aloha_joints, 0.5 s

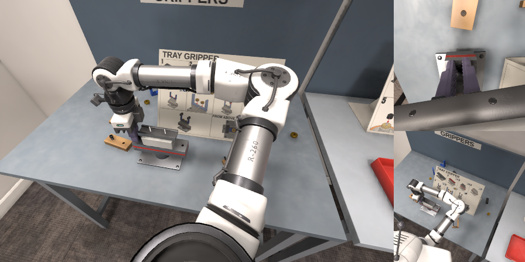R joints 36 105 -86 113 -74 88 -8, 648 170 82, -1 -1 -100, 100 -7 -1, 12. Torso joints 587. Base. Camera 249 -6 528, 67 -5 -74, -7 -100 0
[0.621, 1.833, -1.507, 1.980, -1.296, 1.532, -0.136, 0.11, 0.587, 0.000, 0.000, 0.000]

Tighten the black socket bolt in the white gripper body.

[0.628, 1.900, -1.555, 1.973, -1.259, 1.460, 0.515, 0.00, 0.587, 0.000, 0.000, 0.000]
